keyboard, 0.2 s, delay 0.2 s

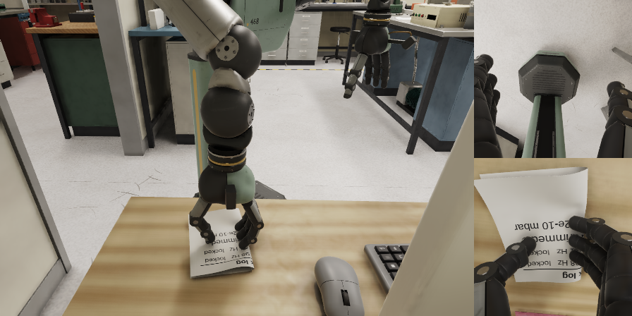R -22 386 412, -3 100 0, 99 3 15, 38, tips 0 -29 145, 23 26 146, 0 26 146, -23 27 146. L 329 226 788, 0 100 0, -73 0 -68, 126, tips 0 76 145, 23 -74 147, 0 -74 147, -23 -74 147. Camera 1149, 0 49 87, 100 1 0

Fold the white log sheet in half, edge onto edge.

R> d2 r17 w1 j1 z2 L> s1
